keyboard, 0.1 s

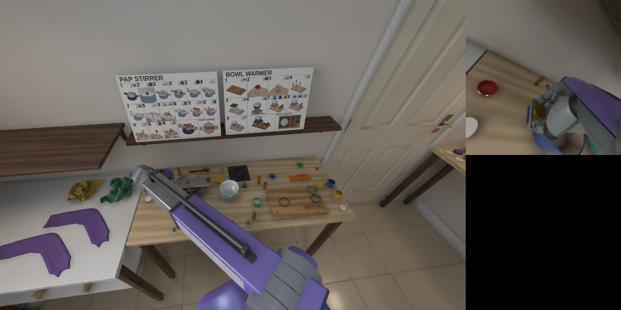R -367 783 603, 1 100 -1, 27 1 96, 30, tips 15 25 122, 24 70 123, 7 70 123, -8 32 76, -18 32 69. Base. Camera 892, 0 69 73, 100 0 0

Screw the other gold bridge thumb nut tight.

> q11 x1
